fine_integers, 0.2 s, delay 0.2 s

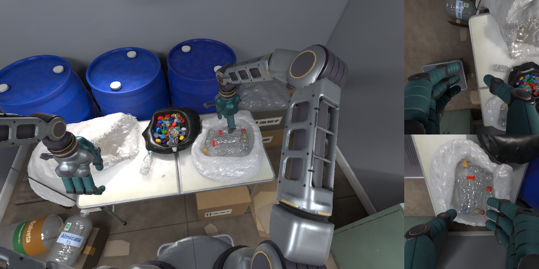R 780 -273 277, 1 -12 -99, 100 0 1, 84, tips 0 -58 232, 37 55 235, 0 55 235, -37 55 235. L 486 381 387, 0 0 -100, 99 -16 0, 68, tips 0 49 232, 37 -46 234, 0 -46 234, -37 -46 235. Camera 49 -10 1222, 57 -9 -81, -15 -99 0
77967,-27284,27686,21519,21556,-1160,8402,0,-5772,23202,3685,5455,23485,0,5461,23455,-3685,5501,23454,48615,38087,38692,-23916,-20364,-23,6760,0,4943,23154,3685,-4568,23426,0,-4647,23447,-3685,-4582,23465

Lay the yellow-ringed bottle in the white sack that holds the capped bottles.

78065,-27354,28508,21579,21592,-1292,8404,0,-5779,23197,3685,5460,23494,0,5490,23461,-3685,5524,23453,48647,38104,38648,-23917,-20365,-39,6711,0,4895,23146,3685,-4593,23427,0,-4636,23452,-3685,-4612,23468
